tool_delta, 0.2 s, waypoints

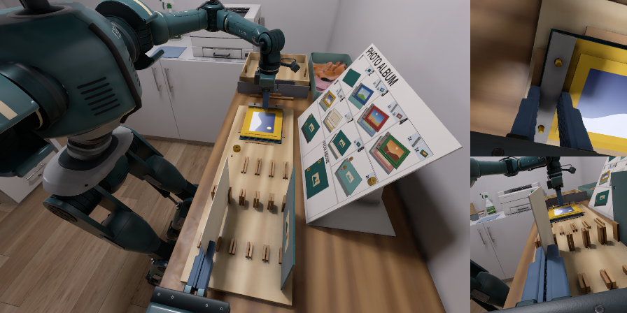R -55 376 148, 19 0 98, 98 0 -19, 0. L 104 420 691, 0 100 0, -20 0 -98, 21. Base. Camera 1316, -1 71 71, 100 2 0

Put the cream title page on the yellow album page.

R588503515500500500499 L500499504499500499509 B500500500
